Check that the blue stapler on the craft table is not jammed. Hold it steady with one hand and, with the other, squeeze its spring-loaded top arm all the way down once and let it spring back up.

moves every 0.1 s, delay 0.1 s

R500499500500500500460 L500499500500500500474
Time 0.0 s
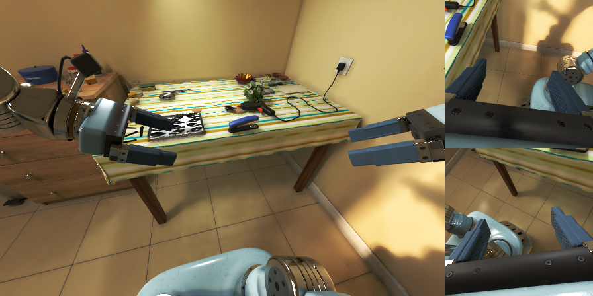C541 R564551312433563539558512580094e573551225 L474550314583549527526508404094e407545225

R498500504500502500460 L502501505
R494502512500505499460 L505504513
R488505524501509499460 L510509527499499500500
R483507537501513498460 L516514542498499501500
R480509545501515498460 L520517551
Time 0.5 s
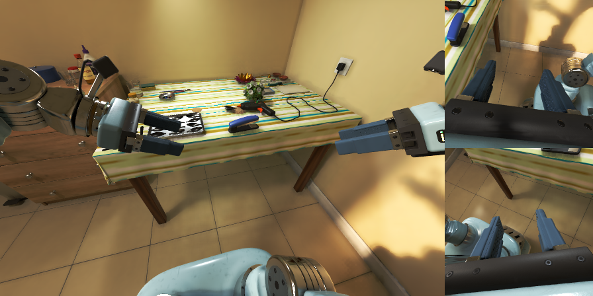C541 R561553319437564545565511575044e571550226 L477553322583549527527507404068e409543229

R479510547501516498463 L521518554499499501500
R479510546502516498500 L520518552499499500500
R478509546502516498500 L521518552499499500500
R478509546502516498500 L520519553499498500500
R479509546502517498500 L520518553499498500500
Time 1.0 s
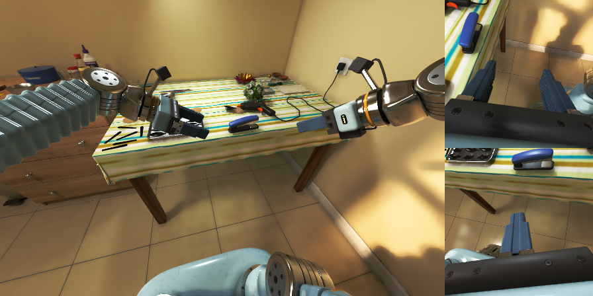C541 R550559342454565560583507556000e563544231 L487562348582552526527504404068e423538252

R479509546502517498500e486489521 L520518553499498500500
R479509545502516498500 L521517553499499500500
R479509544502516499500 L521517552499499501500
R479508545502516498500e468488530 L521517552499499500500
R480507542502516498500e457489531 L520516549499498500500
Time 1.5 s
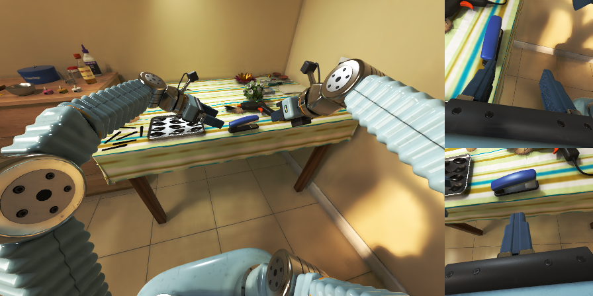C541 R540564365475565571595503530000e555538243 L497572375580554525529502404068e436542279

R482507537502516498500e450493529 L517514544499498500500
R487505528502514499500e454497524 L514510534
R491503519501510499500e465500517 L509506522500499500500
R495500510501506499500e479500510 L505502512500499500500
Re491500505
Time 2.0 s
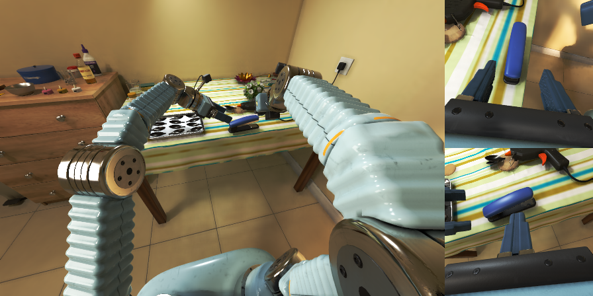C541 R533568380493565576600500509000e534535255 L504579393580555526530500405068e446555298

R499498500
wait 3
L500498499
R500498498 L500497498
R500497498
hold
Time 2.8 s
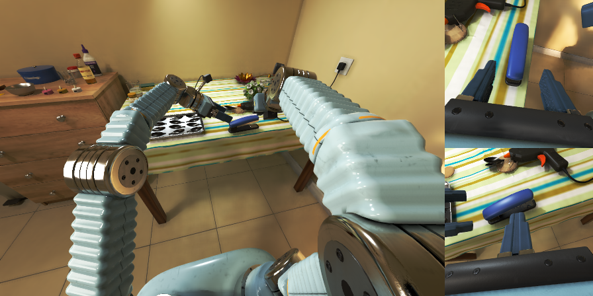C541 R533568381494564576600500507000e532535256 L504579393580555526531500405068e447556299

hold
R500499500 L500499499
R500500506e497500509 L502503500
R501503515e493500517 L504509501
R501508525e490500527 L507517503
R502511532e490500535 L509522504
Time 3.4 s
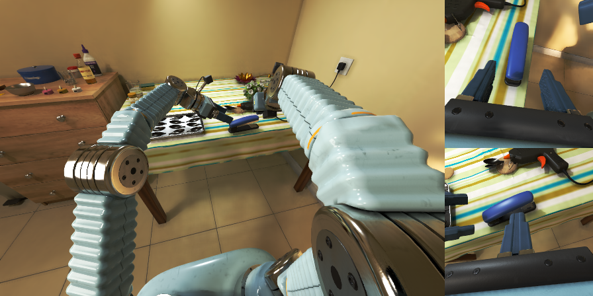C541 R533568384494564576600500507000e531535259 L505581394580555526531500405068e447556300

R502514536e489502538 L510525504
R502516535e490503538 L510524504500501500488
R501516531501499501500e495504533 L509521503
R501515526e501503528 L507516502
R501511518e503503520 L504510501
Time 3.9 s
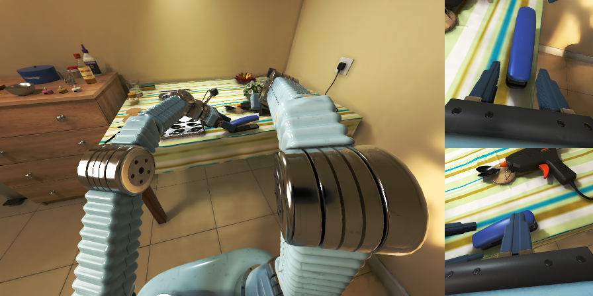C541 R534576401494565576600500508000e526536276 L510593396580555525530500405056e449559302

R500506510e502502512 L503505500
R500502504e501501506 L501502499
Re501500503
hold
hold
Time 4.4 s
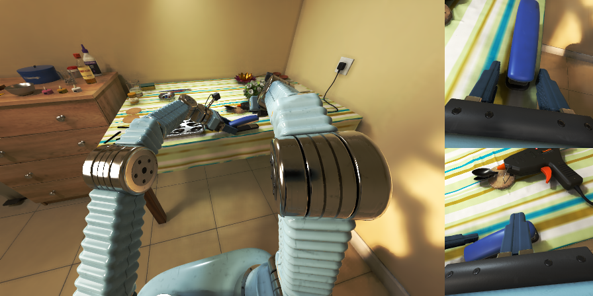C541 R534580406493564576600500508000e527537282 L511596397580555525530500405056e449559303

L500498499500500500478
hold
hold
hold
hold
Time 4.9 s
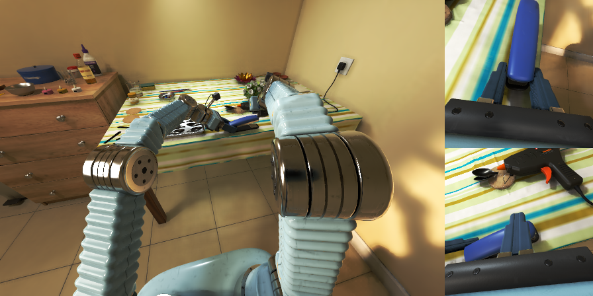C541 R534580406493564576600501508000e527537282 L512596397580555525530500405038e449559303

L499498500500500500495
R499499499
R499501498
R499504498500501499500
R499507498
R499509499
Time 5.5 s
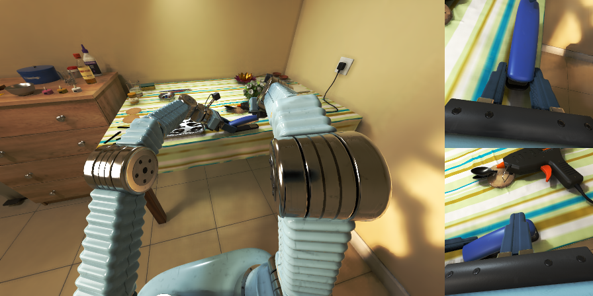C541 R534581406494564576600500507000e526537282 L511596397580555525530500405038e449560303

R500510499
R500511499
R499510499
R499508499
R499506498
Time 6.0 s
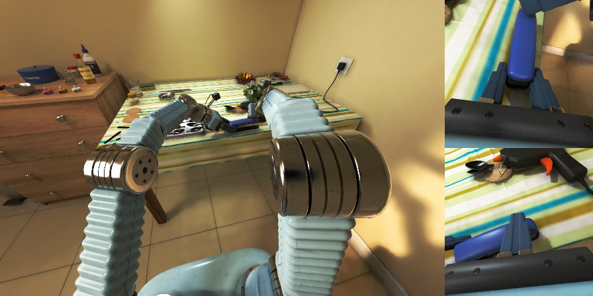C541 R534587406495564577600500507000e527537282 L511596397580555525530500405038e449560303

R499506498
R499506498498499500500 L500498499
hold
hold
R499502498
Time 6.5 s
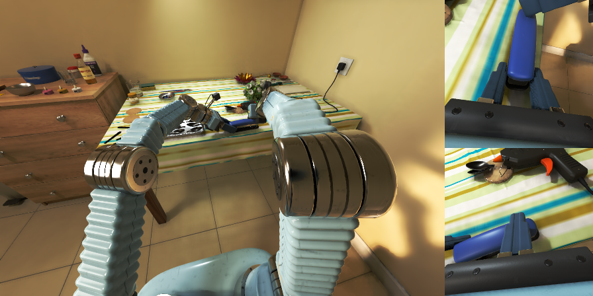C541 R534587407494563578600500508000e528537282 L511596397580555525530500405038e450560304

R499497498
R499491499
R499485499
R500482499
R500481498
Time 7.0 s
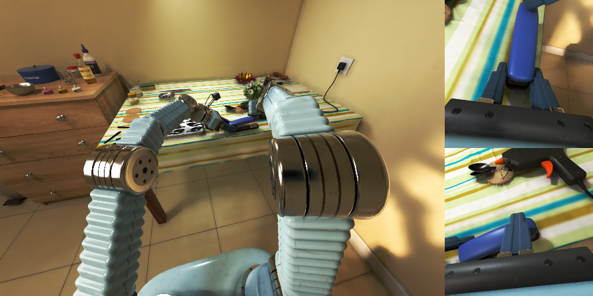C541 R534583406494564576600500508000e526537282 L511596397580555525530500405038e450560303

R500483494
R500487488
R501487478
R502485470e502496472 L499498499500500499530
R502484465
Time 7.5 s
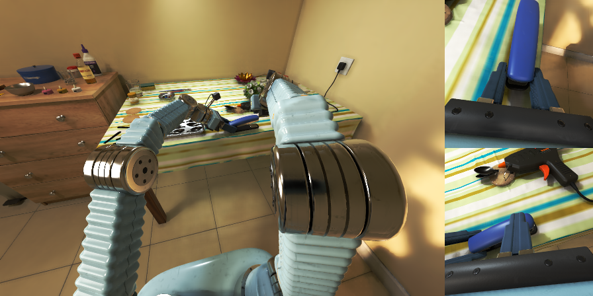C541 R534576400494564576600500508000e525537277 L512596397580555525530500405038e450560303

R502485463500500500540
R502487463500500500540 L498497498
R503487464500500500540 L494492497
R502488463499500500540 L487482495
R502488464499500500533 L479473493
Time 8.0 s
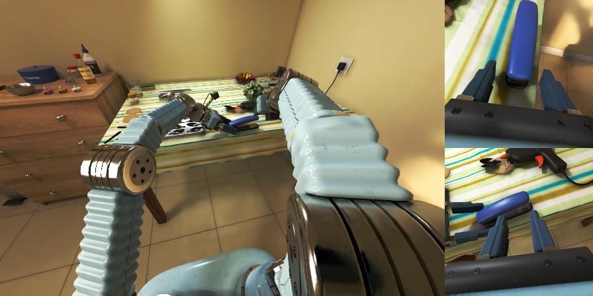C541 R536570382494564577600500508042e525536260 L510594396580554525530499405068e449559303

R502490468 L473465491
R502492475 L470462490
R501494483 L469460490
R501496489 L470461490
R500498494 L476467491
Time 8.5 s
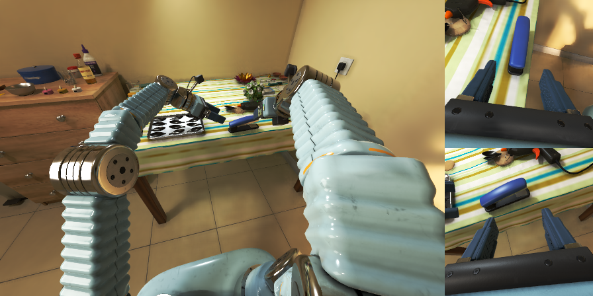C541 R537566370494564576600500508068e522539248 L496577392580554525530499405068e443555298

L482475493
L490486496
hold
hold
hold
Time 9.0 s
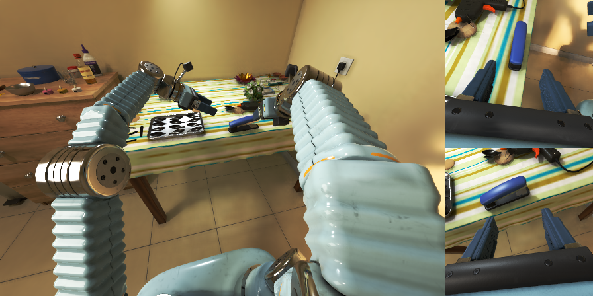C541 R537566369494565576600500508068e522539247 L490569390580554525530499405068e440554297

hold
hold
hold
hold
hold
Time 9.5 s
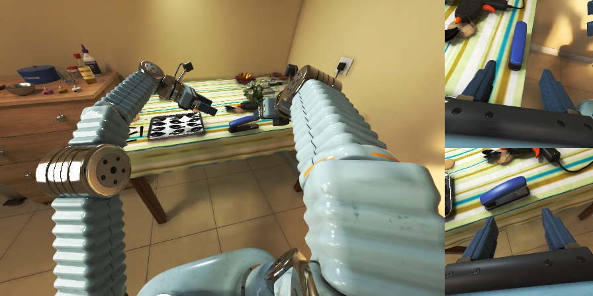C541 R537566369494565576600500508068e522539247 L490569390580554525530499405068e440554297

hold
hold
hold
hold
hold
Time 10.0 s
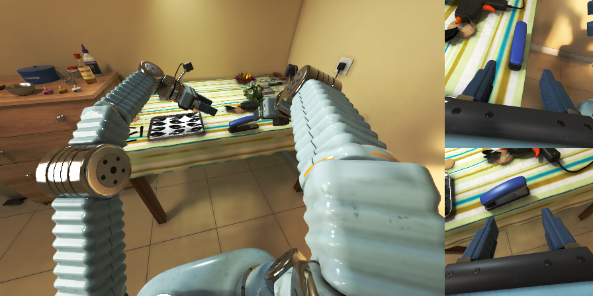C541 R537566369494565576600500508068e522539247 L490569390580554525530499405068e440554297

done
